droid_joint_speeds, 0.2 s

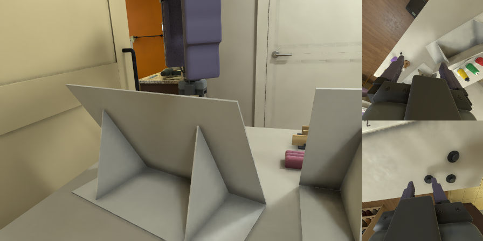R joints 27 87 -97 78 -21 9 30, 157 -670 74, 0 1 -100, 84 -54 0, 46. L joints 116 -4 -122 117 -49 9 -153, 319 -26 330, 0 0 -100, 0 -100 0, 94. Torso joints 738. Base. Camera 382 242 355, -18 -93 -31, -98 21 -6

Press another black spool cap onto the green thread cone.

[-0.04, -0.23, 0.01, -0.56, 0.00, 0.32, -0.09, 0.51, 0.00, 0.00, 0.00, 0.00, 0.00, 0.00, 0.00, 0.00, 0.000, 0.000, 0.000, 0.00]
